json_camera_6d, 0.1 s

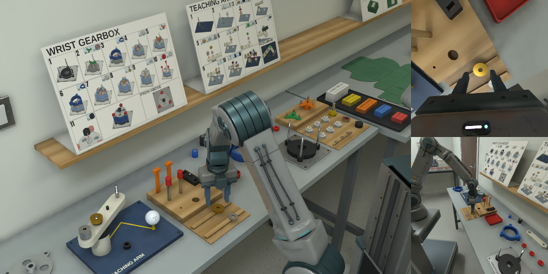R 37 195 1441, 1 84 54, 97 -15 22, 49. Base. Camera 989, 0 -84 -54
{"arm": {"position": [0.037, 0.195, 1.441], "rotation": [-0.262, -0.516, 0.815, 0.965, -0.146, 0.218], "gripper": 0.049}, "base": [0.000, 0.000, 0.000]}

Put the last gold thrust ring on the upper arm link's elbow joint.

{"arm": {"position": [0.037, 0.201, 1.445], "rotation": [-0.261, -0.516, 0.816, 0.965, -0.145, 0.218], "gripper": 0.054}, "base": [0.000, 0.000, 0.000]}
